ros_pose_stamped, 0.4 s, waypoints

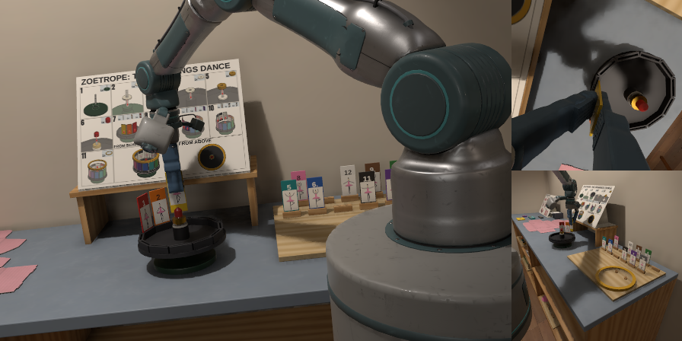R 567 455 891, -1 -1 -100, -99 -12 1, 2. Base. Camera -696 223 1213, 97 4 -23, 1 -99 -11
pose: {position: {x: 0.5675, y: 0.4549, z: 0.8907}, orientation: {x: 0.750, y: -0.662, z: 0.001, w: 0.007}}
gripper: {position: 0.0017}
base: {forward: 0.0000, left: 0.0000, turn_left: 0.000}

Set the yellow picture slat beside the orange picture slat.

pose: {position: {x: 0.5682, y: 0.4540, z: 0.8831}, orientation: {x: 0.750, y: -0.662, z: 0.001, w: 0.003}}
gripper: {position: 0.0000}
base: {forward: 0.0001, left: 0.0001, turn_left: 0.000}
